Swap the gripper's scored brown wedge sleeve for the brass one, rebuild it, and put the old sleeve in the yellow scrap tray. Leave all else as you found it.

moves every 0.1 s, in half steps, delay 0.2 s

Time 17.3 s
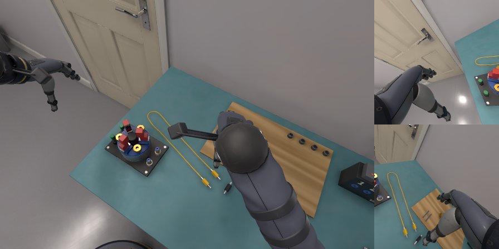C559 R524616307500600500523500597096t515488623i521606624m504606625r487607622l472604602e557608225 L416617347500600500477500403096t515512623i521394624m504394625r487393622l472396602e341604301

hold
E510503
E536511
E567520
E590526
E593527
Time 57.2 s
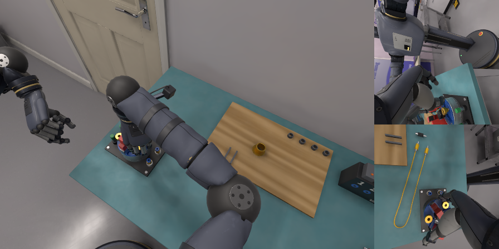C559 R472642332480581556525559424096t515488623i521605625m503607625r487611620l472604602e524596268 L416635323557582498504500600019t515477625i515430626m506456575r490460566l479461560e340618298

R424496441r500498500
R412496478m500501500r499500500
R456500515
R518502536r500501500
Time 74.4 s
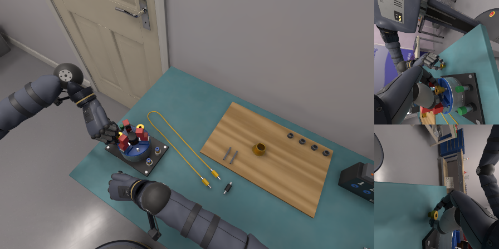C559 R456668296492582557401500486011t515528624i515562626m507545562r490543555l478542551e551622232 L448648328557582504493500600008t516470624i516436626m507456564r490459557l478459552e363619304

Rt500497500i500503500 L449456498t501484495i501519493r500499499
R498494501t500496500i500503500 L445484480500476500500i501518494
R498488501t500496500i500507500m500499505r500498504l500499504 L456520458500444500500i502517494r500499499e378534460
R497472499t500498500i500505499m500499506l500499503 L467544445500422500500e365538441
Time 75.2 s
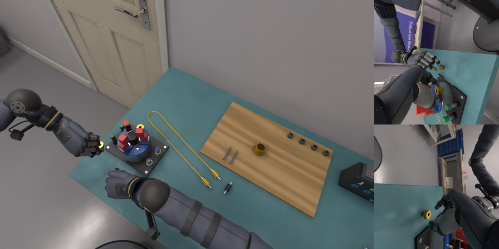C559 R457658296493583556401500487020t515523624i515571625m507544570r490541562l478540556e551618234 L433653317542583537435498576010t515470624i515437625m507455563r490457556l478459551e328624290

R507394536480512498500m500500502r500500502e486438548 L497562473500464496500
R510394552474518500500r500500502e478440553 L499556487499486498500
R517406573462526503500l501500501 L498540496500496500500
R522428591452532506500 L500522500
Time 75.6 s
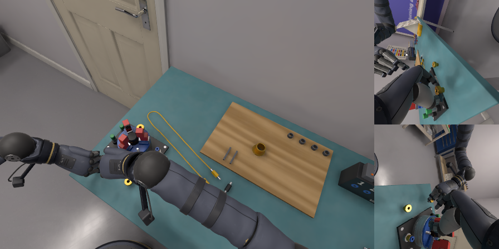C559 R459637304498590543400499497020t515523624i515571625m507544573r490541565l478540558e549606243 L432665311530582548415500553009t516470624i515437626m507455563r490457556l478459551e322629283

R524458605445536509500l500499501 L501510502
R526484609443538510500r500499500
R527500602448538510500
R527510593452534510500e431488556 Le500500500
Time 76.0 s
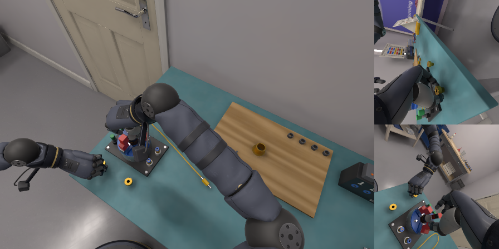C559 R464626324498600505403497524020t515523624i515571625m507544574r490541566l478539560e536599259 L432668311530582549415500553009t516470624i515437626m507455563r490457556l478459551e322630283

R526530585455532513500e427498552
R521556578459534516500
R512576552469530514500
R498574510485522506500
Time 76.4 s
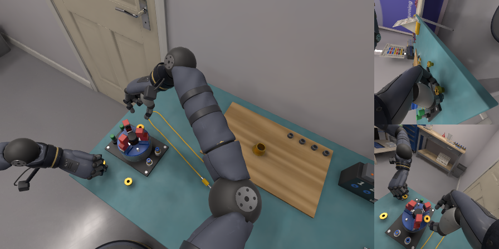C559 R469632341484595472412499548020t515523624i515571625m507544574r490540566l478539560e520599271 L432668311530582549415499553009t516470624i515437626m507455563r490457556l478459551e322630282

R489560481496514502500
R491548474500510500500
R491540480502508499500
R492534486502508499500e525514482 Lt500485495i503517494
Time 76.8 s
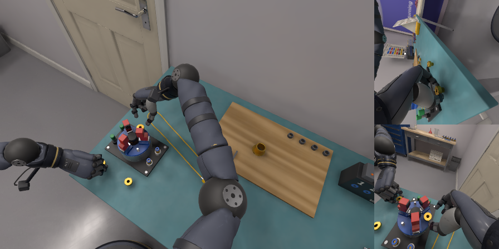C559 R467645340477592468419500558020t515523624i515571625m507544574r490540566l478539560e522608269 L432668311530582549415499553009t516470624i515437626m507455563r490457556l478459551e322630282

R493524490500506500500
R498510495
hold
hold
